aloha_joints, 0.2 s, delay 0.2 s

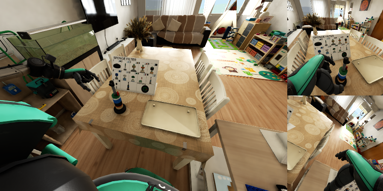R joints 8 111 18 112 101 -69 29, 444 -352 476, 0 0 -100, 100 0 0, 96, tips 15 -12 123, 21 106 124, 4 106 125, -13 107 122, -28 104 102. L joints 77 112 -87 103 141 -44 -15, 379 465 282, 8 -61 -79, -99 -12 -1, 47, tips 15 -5 124, 15 -90 125, 7 -43 74, -10 -40 66, -21 -39 60. Torso joints 314. Base. Head 23 42. Camera 102 33 612, 64 29 -71, 39 -92 -2
[1.348, 1.958, -1.525, 1.803, 2.454, -0.772, -0.253, 0.49, 0.015, -0.005, 0.124, 0.015, -0.090, 0.125, 0.007, -0.043, 0.074, -0.010, -0.040, 0.066, -0.021, -0.039, 0.060, 0.144, 1.931, 0.312, 1.959, 1.759, -1.205, 0.507, 1.00, 0.015, -0.012, 0.123, 0.021, 0.106, 0.124, 0.004, 0.106, 0.125, -0.013, 0.107, 0.122, -0.028, 0.104, 0.102, 0.314, 0.000, 0.000, 0.000, 0.401, 0.733]

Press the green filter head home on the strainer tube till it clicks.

done
